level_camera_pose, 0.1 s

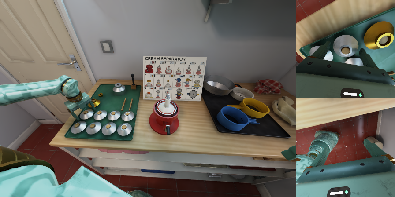R 441 293 90, 0 100 0, 100 0 -2, 110. L -382 480 383, 0 100 0, 62 0 79, 92. Base. Head 23 43. Camera 509, 0 68 73, 100 0 0
R610573272500600500600500498110 L404620346500600500562500579092 B500500500 E500500

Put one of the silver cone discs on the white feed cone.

L404621346500600500562500579071
